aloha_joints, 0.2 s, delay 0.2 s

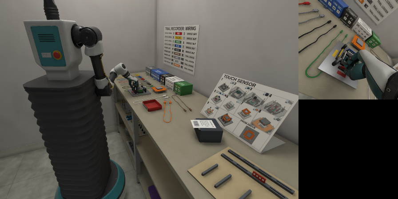R joints 3 2 100 -31 -86 62, 413 -335 48, 0 -1 -100, 44 -90 1, 0, tips 15 40 124, 24 53 125, 6 53 123, -10 41 58, -22 41 52. Torso joints 458. Base. Camera -902 -565 534, 91 6 -41, 7 -100 -1
[0.057, 0.038, 1.740, -0.545, -1.493, 1.078, 0.00, 0.015, 0.040, 0.124, 0.024, 0.053, 0.125, 0.006, 0.053, 0.123, -0.010, 0.041, 0.058, -0.022, 0.041, 0.052, 0.458, 0.000, 0.000, 0.000]

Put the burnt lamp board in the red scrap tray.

[0.072, 0.039, 1.789, -0.537, -1.551, 1.044, 0.00, 0.017, 0.052, 0.119, 0.022, 0.047, 0.123, 0.006, 0.050, 0.122, -0.010, 0.041, 0.058, -0.021, 0.041, 0.052, 0.458, 0.000, 0.000, 0.000]
